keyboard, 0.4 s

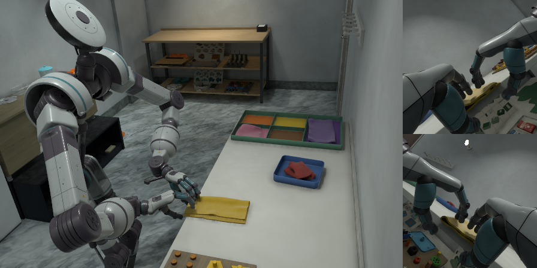R -148 1014 1277, 70 71 13, 69 -71 13, 58, tips 21 19 153, 30 97 155, 6 98 154. L -124 1015 1352, 51 71 -49, -51 71 49, 58, tips 21 -19 153, 30 -97 154, 6 -97 155. Base. Camera 1024, -3 45 89, 100 7 0

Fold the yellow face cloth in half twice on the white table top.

R> d15 f1 s5 x7 thumb 0 6 0 index 0 -5 0 middle 0 -5 0 L> d16 f2 s4 x7 thumb 0 -5 0 index 0 4 0 middle 0 5 0
